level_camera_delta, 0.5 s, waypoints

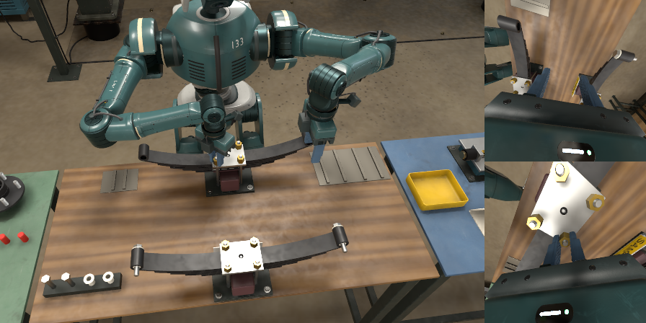R -70 861 717, 0 100 0, 82 0 -58, 18. L 182 692 616, 0 100 0, 14 0 -99, 57. Base. Camera 1004, 1 77 64, 100 -1 0

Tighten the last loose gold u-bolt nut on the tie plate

R499500499500563500512 L500500499499501501500 B499500500
